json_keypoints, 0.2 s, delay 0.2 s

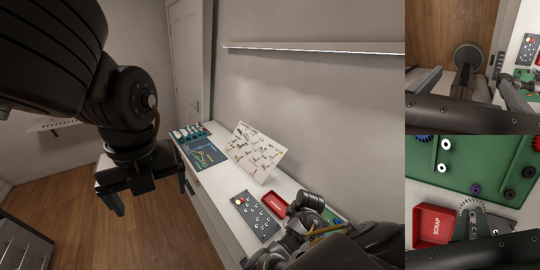R 236 -535 76, 0 0 -100, -62 79 0, 13. L 316 -1 536, 0 0 -100, 0 -100 0, 110. Base. Head -23 34. Camera 131 -34 799, 76 -32 -57, -39 -92 0
{"right": {"points": [236.5, -535.3, 196.0, 246.3, -548.4, 76.0, 226.0, -522.5, 76.0]}, "left": {"points": [316.3, -1.1, 656.4, 316.4, -66.0, 536.4, 316.1, 64.0, 536.4]}, "base": [0.0, 0.0, 0.000], "head": [-0.399, 0.601]}

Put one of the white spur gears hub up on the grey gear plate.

{"right": {"points": [339.1, -500.5, 196.1, 345.7, -508.6, 76.1, 333.4, -492.8, 76.0]}, "left": {"points": [316.5, -1.3, 656.6, 316.6, -66.4, 536.6, 316.2, 63.6, 536.6]}, "base": [-0.1, 0.0, 0.000]}
